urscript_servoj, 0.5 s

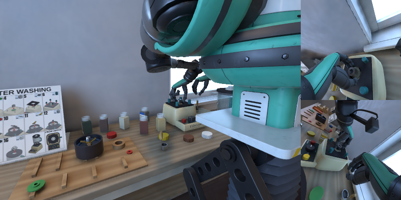R joints -61 139 14 77 -148 -45 -119, 539 -271 150, 12 24 -96, 42 87 26, 10, tips 15 35 124, 21 59 125, 4 60 125, -12 60 122, -27 62 109. L joints 74 -11 -89 58 37 -94 105, 521 -114 126, -1 0 -100, -83 -56 0, 41, tips 15 -19 124, 24 -74 126, 7 -74 125, -10 -40 63, -22 -40 56. Torso joints 336. Base. Camera -213 372 343, 90 -37 -24, -38 -92 -3
servoj([-1.0617, 2.4327, 0.2410, 1.3526, -2.5796, -0.7909, -2.0830]) # right
rq_move(230) # right
set_thumb([0.015, 0.035, 0.124]) # right
set_index([0.021, 0.059, 0.125]) # right
set_middle([0.004, 0.060, 0.125]) # right
set_ring([-0.012, 0.060, 0.122]) # right
set_little([-0.027, 0.062, 0.109]) # right
servoj([1.2969, -0.1985, -1.5585, 1.0072, 0.6462, -1.6407, 1.8250]) # left
rq_move(147) # left
set_thumb([0.015, -0.019, 0.124]) # left
set_index([0.024, -0.074, 0.126]) # left
set_middle([0.007, -0.074, 0.125]) # left
set_ring([-0.010, -0.040, 0.063]) # left
set_little([-0.022, -0.040, 0.056]) # left
set_torso([0.336])
set_base([0.000, 0.000, 0.0000])

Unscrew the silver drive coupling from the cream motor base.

rq_move(229) # right
set_middle([0.004, 0.059, 0.125]) # right
set_little([-0.027, 0.061, 0.109]) # right
servoj([1.3082, -0.0393, -1.5815, 1.2344, 0.6334, -1.4763, 1.5945]) # left
rq_move(150) # left
set_index([0.023, -0.075, 0.125]) # left
set_middle([0.006, -0.074, 0.125]) # left
set_ring([-0.010, -0.040, 0.066]) # left
set_little([-0.022, -0.040, 0.058]) # left
set_base([0.000, 0.000, -0.0001])
